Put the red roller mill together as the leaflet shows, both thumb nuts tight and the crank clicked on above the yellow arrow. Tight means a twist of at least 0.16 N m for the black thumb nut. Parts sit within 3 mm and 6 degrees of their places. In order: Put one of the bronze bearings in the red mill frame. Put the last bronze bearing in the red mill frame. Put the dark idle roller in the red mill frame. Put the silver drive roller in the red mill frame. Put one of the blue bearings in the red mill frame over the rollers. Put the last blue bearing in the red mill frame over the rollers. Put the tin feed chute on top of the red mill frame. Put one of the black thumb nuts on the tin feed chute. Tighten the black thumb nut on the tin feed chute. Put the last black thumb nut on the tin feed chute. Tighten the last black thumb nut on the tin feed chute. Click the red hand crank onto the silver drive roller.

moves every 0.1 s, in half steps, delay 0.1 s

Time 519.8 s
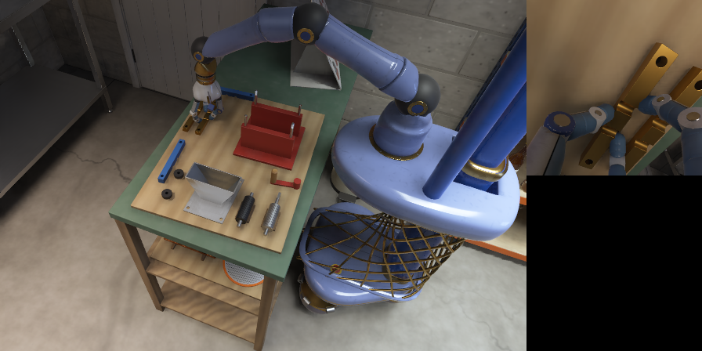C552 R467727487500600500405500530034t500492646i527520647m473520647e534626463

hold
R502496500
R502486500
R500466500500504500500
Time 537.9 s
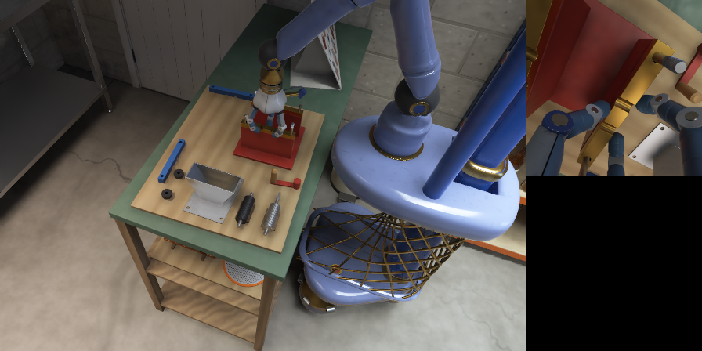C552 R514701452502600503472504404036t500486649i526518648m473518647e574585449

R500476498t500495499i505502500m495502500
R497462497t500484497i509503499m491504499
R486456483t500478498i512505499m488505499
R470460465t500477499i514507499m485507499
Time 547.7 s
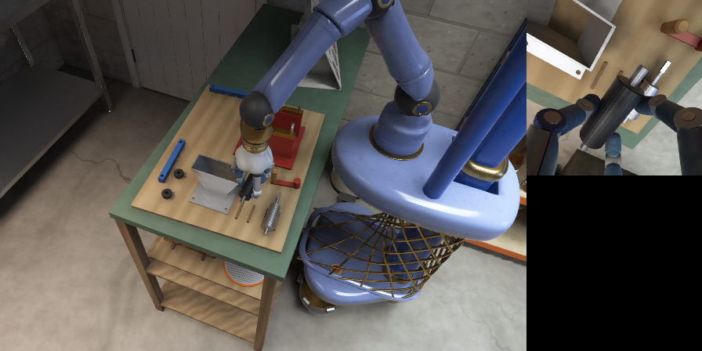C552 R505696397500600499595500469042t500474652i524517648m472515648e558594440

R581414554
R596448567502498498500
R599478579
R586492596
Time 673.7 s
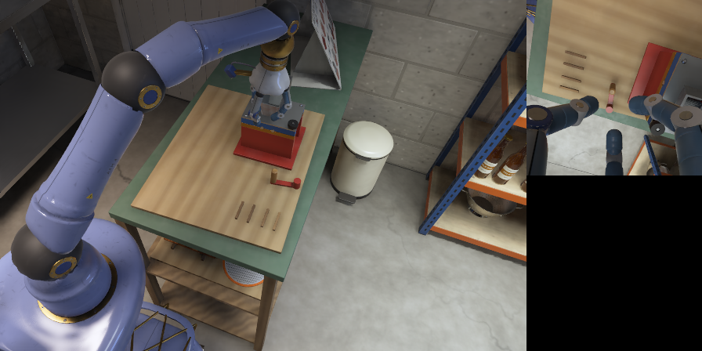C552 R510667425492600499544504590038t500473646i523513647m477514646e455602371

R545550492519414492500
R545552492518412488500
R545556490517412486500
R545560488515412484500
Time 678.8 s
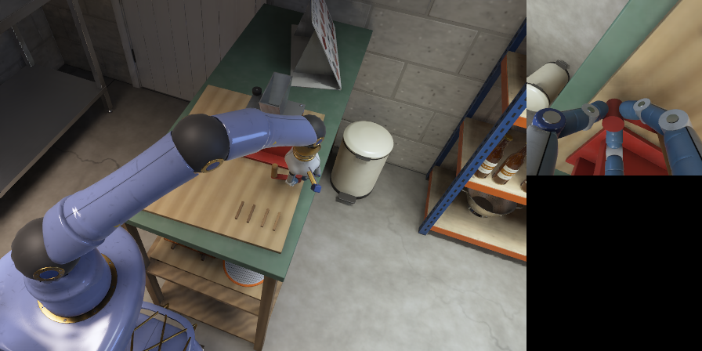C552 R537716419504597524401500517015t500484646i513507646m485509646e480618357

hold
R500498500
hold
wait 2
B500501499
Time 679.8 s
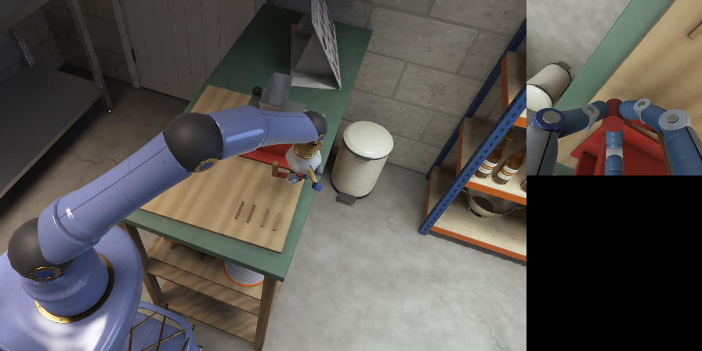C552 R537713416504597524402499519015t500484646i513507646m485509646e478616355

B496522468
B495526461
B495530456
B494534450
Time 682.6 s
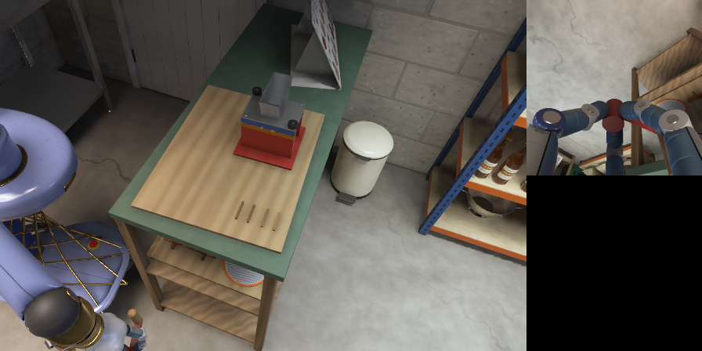C552 R441712297524597499504499600015t500484646i513508646m486509646e373616346

B495527460
B496523466
B497518473
B497514479
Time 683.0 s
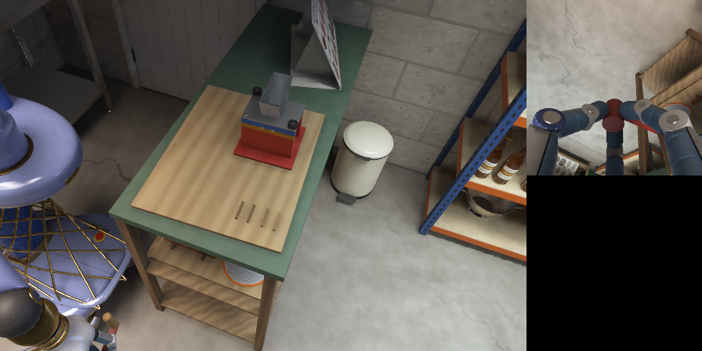C552 R428713296524597497516499599015t500484646i513508646m486509646e365616352

B498509486
B499505493
B500503498
B500506500
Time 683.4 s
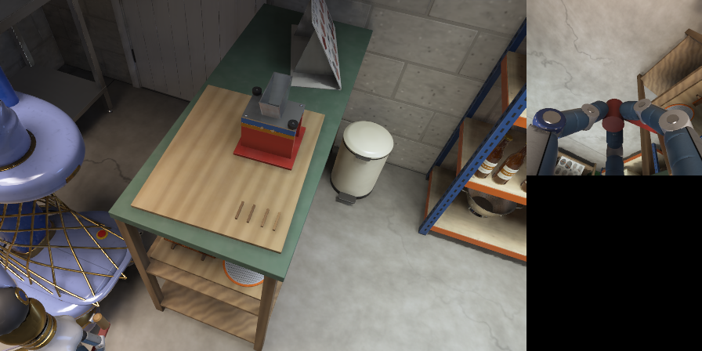C552 R424713296524597496519499598015t500484646i513508646m486509646e362616355

B501512500
B502519500
B502526500
B503532500
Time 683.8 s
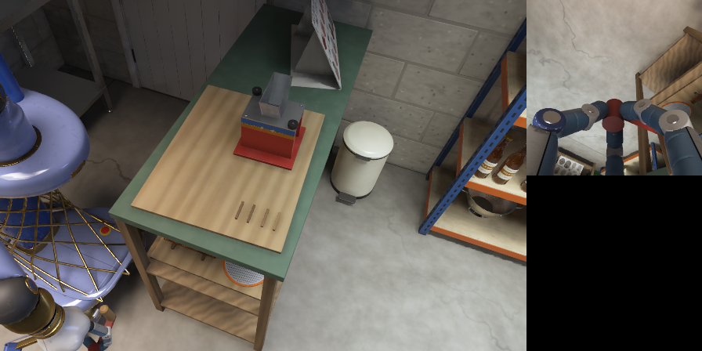C552 R427713301524597496519499598015t500484646i513508646m486509646e365616360

B503538500
B504544500
B504549500
B504553500
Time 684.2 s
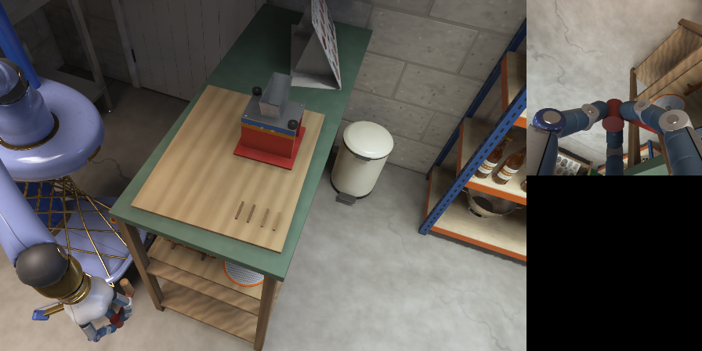C552 R434712317524597496519499598015t500484646i513508646m486509646e372617374

B505556500
B505559500
Rt500520488i473488481m525483482 B505563500
B505565500
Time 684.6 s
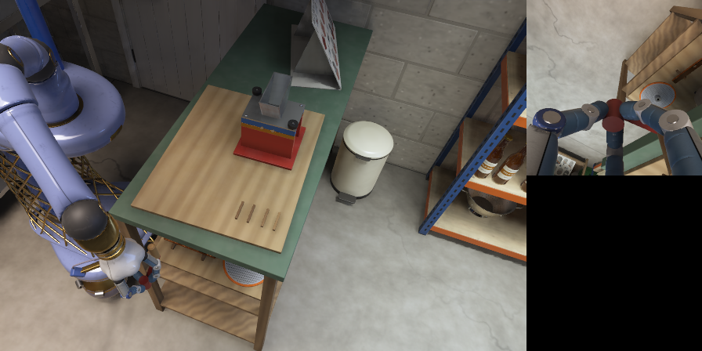C552 R445713339524597496519499598015t500484646i513508646m486509646e382616396

B506566499
B506565499
B506565500
B505564500
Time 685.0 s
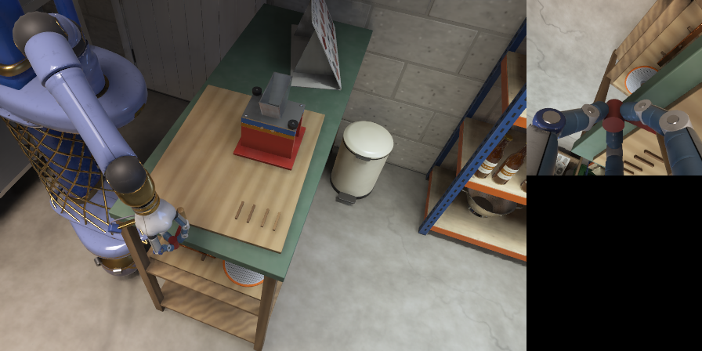C552 R458713365524597496520499598015t500485645i512508646m485509646e395616421

B505562500
B505560500
B505556500
B504552500
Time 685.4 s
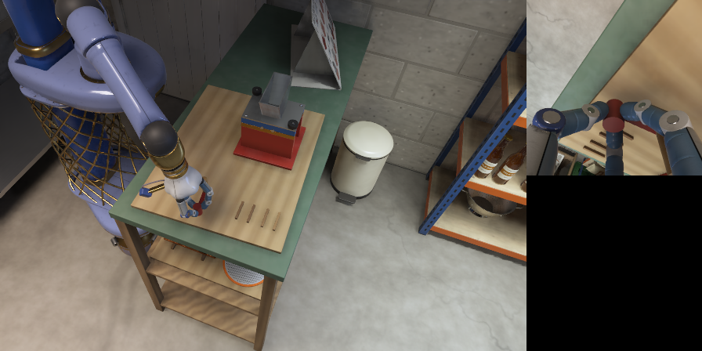C552 R470712389524597496520500598015t500485645i512508646m485509646e407616446

B504548500
B504543500
B503537500
B502531500
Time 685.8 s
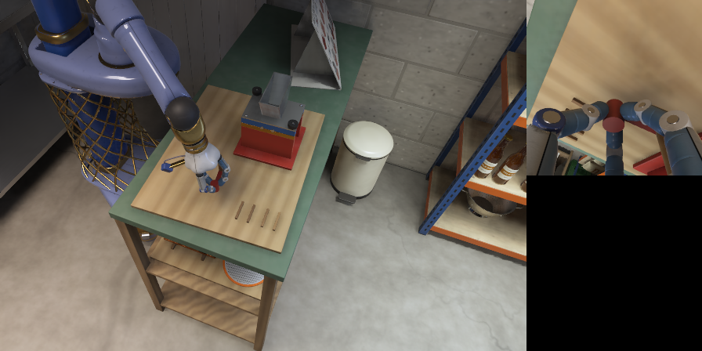C552 R479712407524597496520500598015t500485645i512508646m485509646e417616465

B502526499
B502519500
B501512500
hold
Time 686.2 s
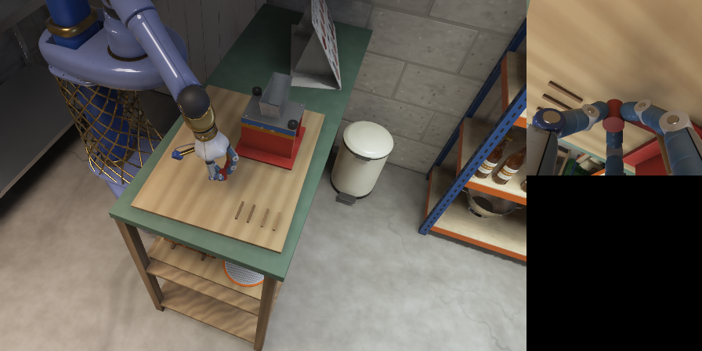C552 R483712416524597496520500598015t500485645i512508646m485509646e422616475

Rt500519489i474486481m526484481
hold
hold
hold
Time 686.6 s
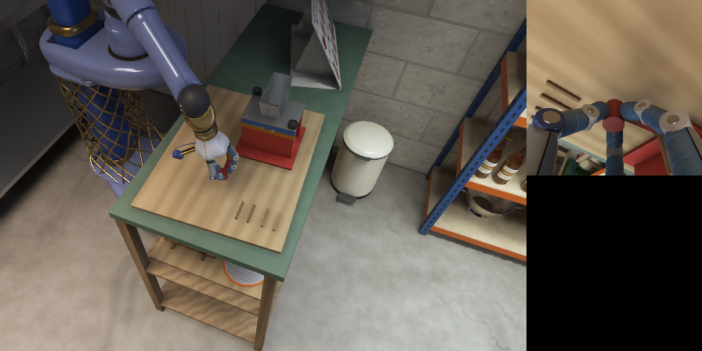C552 R483713417524597496520500598015t500485645i512508646m485509646e422616476

hold
R485488528
R471476557
R460466582
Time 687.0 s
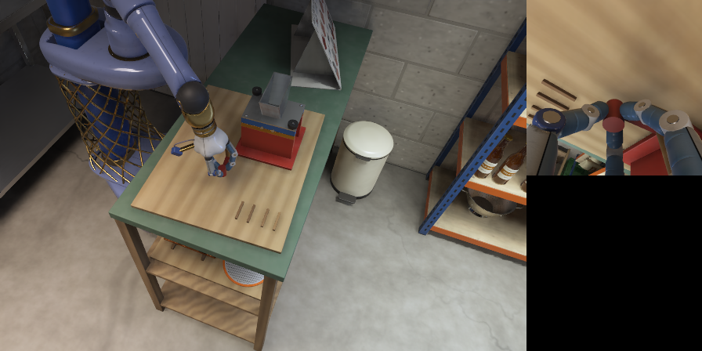C552 R481711421524597495520500598015t500485645i512508646m485509646e421614478

R459466597498500502500
R466468608493500504500
R472470608487500507500
R481474602479498509500
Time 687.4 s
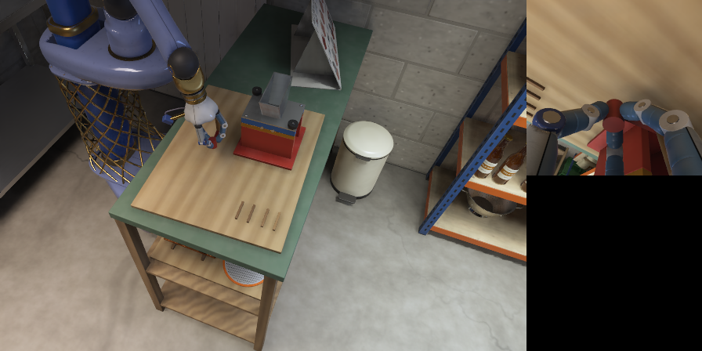C552 R474705438523597492520504598015t500485645i512508646m485509646e415597492

R490480596476498511500
R497484591472500514500
R503488583468500513500
R509490578466500513500
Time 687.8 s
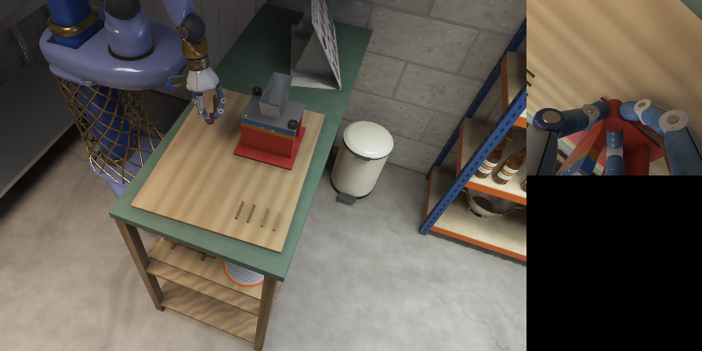C552 R471700461515594471518526595015t500485645i512508646m485509646e417585515

R514492575465500516500
R519494570463500516500
R522496565460500515500
R526498562458500513500
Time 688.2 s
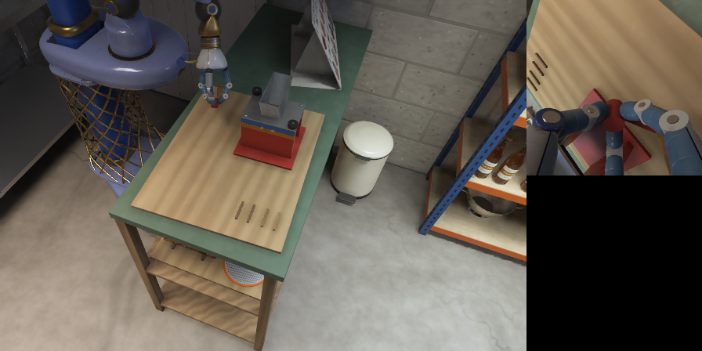C552 R474698476506584447514552584015t500485645i512508646m485509646e424582532

R531500559456500516500
R538502555454500516500
R542504552454500516500
R548506551454500516500
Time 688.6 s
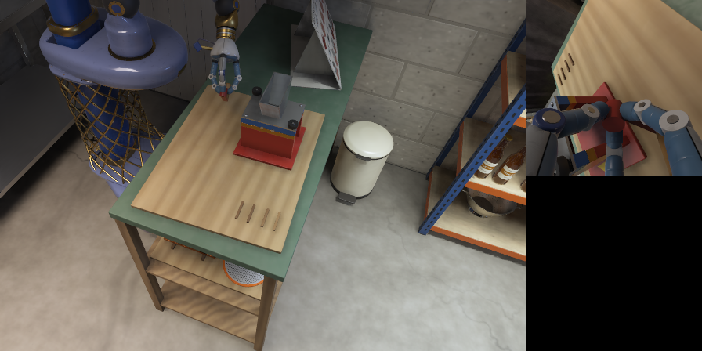C552 R481698488498563422506578563015t500485645i512508646m485509646e438588541

R555508547454500516500
R566510541454500516500
R577512533454500516500
R591514522458500515500
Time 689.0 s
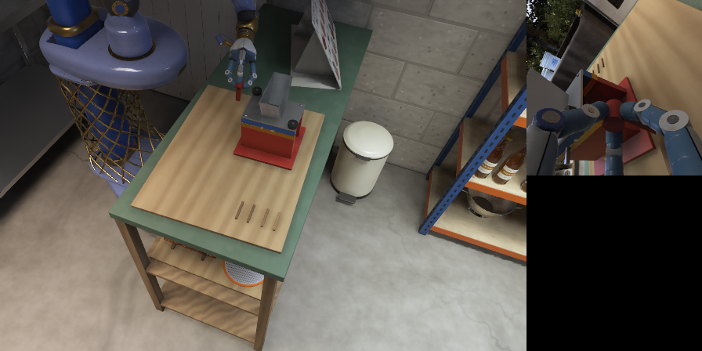C552 R494698497492533406496594533015t500485645i512508646m485509646e458604553

R603518511464498514500
R604518496473498510500
R597514485483498506500t499518490i474486482m528485481
R583510476492498502500
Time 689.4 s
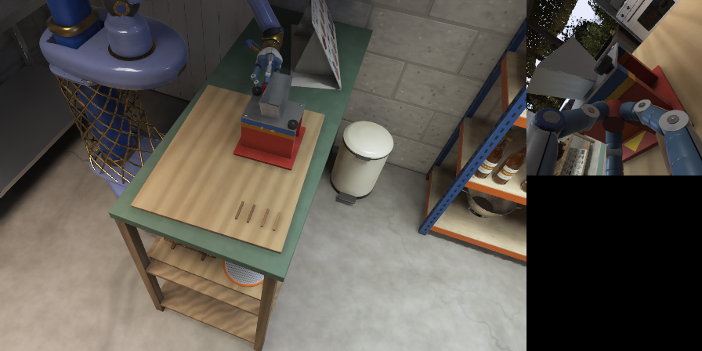C552 R516701499490509401488599510015t500485645i512508646m485509646e473627560

R568508473496498501500
R548504477
R533502483
R520502490
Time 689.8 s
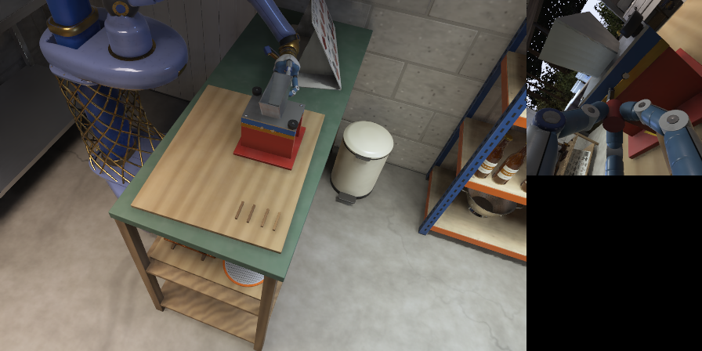C552 R529702494490506401487599507015t500485645i512508646m485509646e478640558

R513502493
R507500496
hold
hold
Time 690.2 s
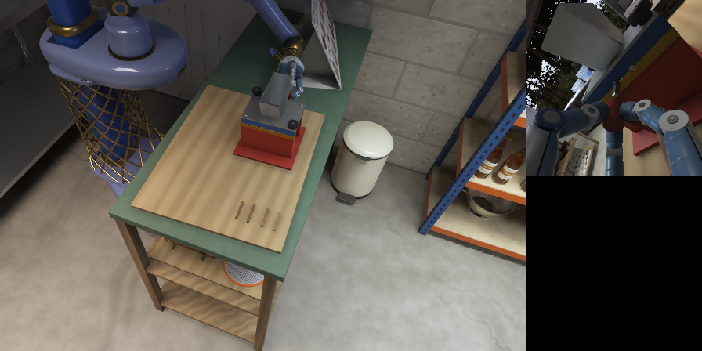C552 R531703493491506401487599507015t500485645i512508646m485509646e478643557

hold
R500500498500500498500
R499500494499502494500
R498498492498504492500
R498498492498506492500
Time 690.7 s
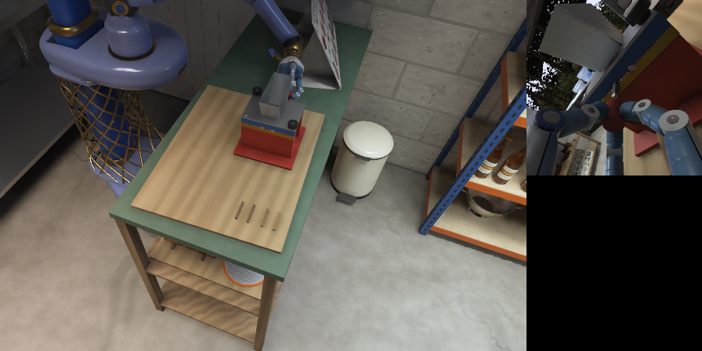C552 R531703493490506401490599507015t500485645i512508646m485509646e478643556

R498498492498506492500
R498498492498506490500
R498498492498506490500
R498500492498506492500
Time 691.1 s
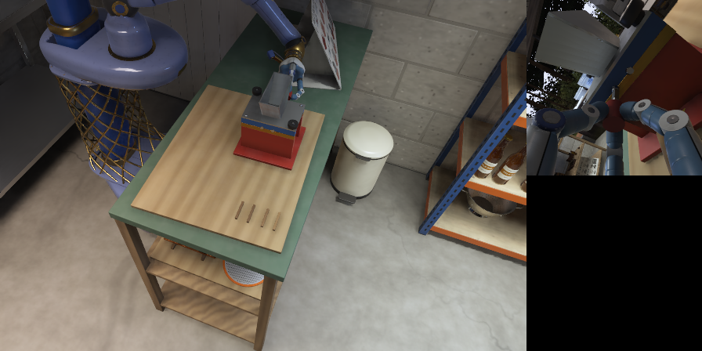C552 R531702491486505401497600506015t500485645i512508646m485509646e479645555

R498500492499504494500
R498500492
R498498492
R496498493
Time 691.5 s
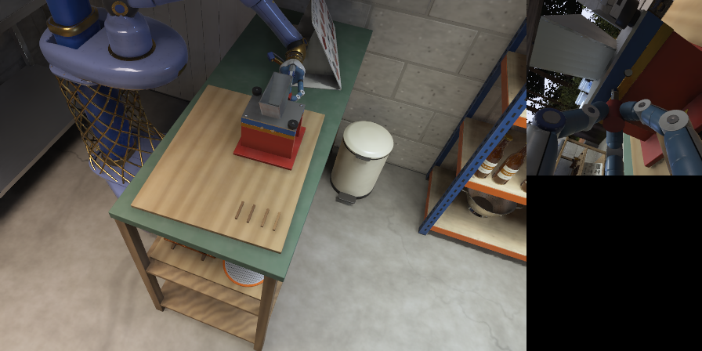C552 R531703489484505401500600505015t500485645i512508646m485509646e479646554

R496500493500502500500
R496500491
R498500490
R498498490
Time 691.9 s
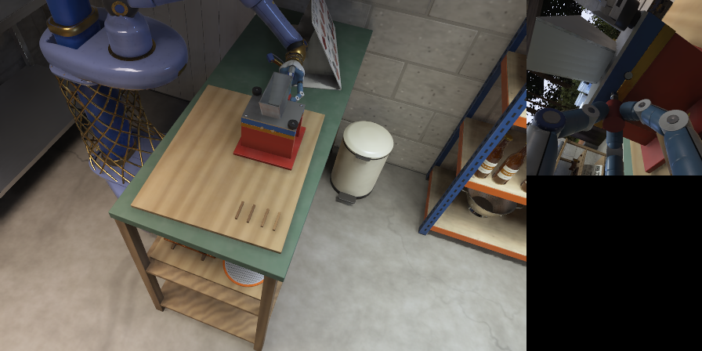C552 R530703487483505402500600505015t500485645i512508646m485509646e480646553

R498500492t499518490m528484480
hold
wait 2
R500498498
R499498494500502498500
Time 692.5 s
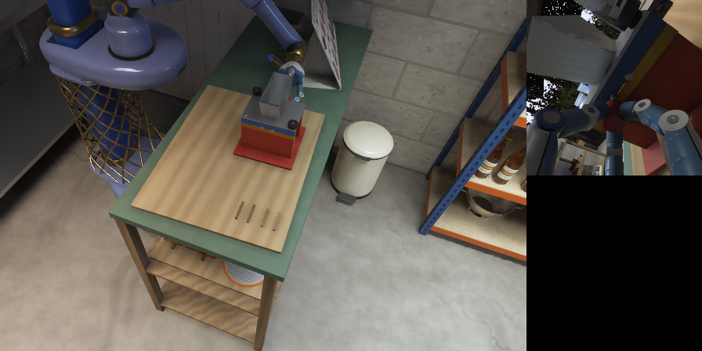C552 R530703486483505402500600505015t500485645i512508646m485509646e480646553

R498500490
R497500488500500498500
R496500489500500498500
R498500490
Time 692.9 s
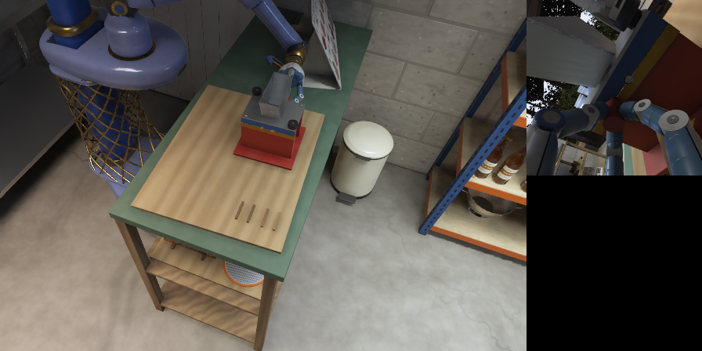C552 R529703485482505402501600505015t500485645i512508646m485509646e480646552

R498500492
R498498490
R498498490
hold
